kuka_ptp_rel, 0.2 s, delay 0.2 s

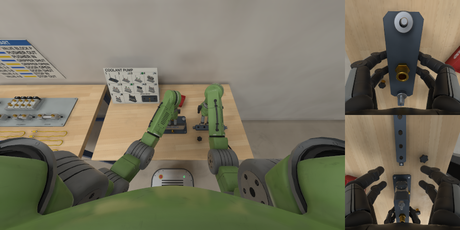R joints 0 -21 66 64 55 -142 -125, 468 -201 181, 0 0 -100, -100 0 0, 73, tips 19 -45 146, 18 45 146, -18 45 147, -18 -45 147. L joints -27 -3 45 62 132 131 -21, 473 0 134, 0 0 -100, 100 0 0, 49, tips 19 32 146, 18 -33 146, -18 -33 146, -18 32 146. Torso joints 847. Base. Head 0 60. Camera 100 0 857, 50 0 -87, 0 -100 0

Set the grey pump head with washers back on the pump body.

R: PTP_REL {A1 0.04, A2 0.11, A3 -0.09, A4 -0.07, A5 -0.02, A6 0.04, A7 -0.07}
R: GRIP(74.1)
L: PTP_REL {A1 -0.01, A2 0.12, A3 -0.09, A4 -0.09, A5 0.03, A6 -0.05, A7 0.04}
L: GRIP(77.2)
L: SET_thumb({thumb_x 0.0, thumb_y 9.0, thumb_z 0.8})
L: SET_index({index_x 0.0, index_y -8.1, index_z 0.6})
L: SET_middle({middle_x 0.0, middle_y -8.1, middle_z 0.6})
L: SET_ring({ring_x 0.0, ring_y 10.1, ring_z 0.1})
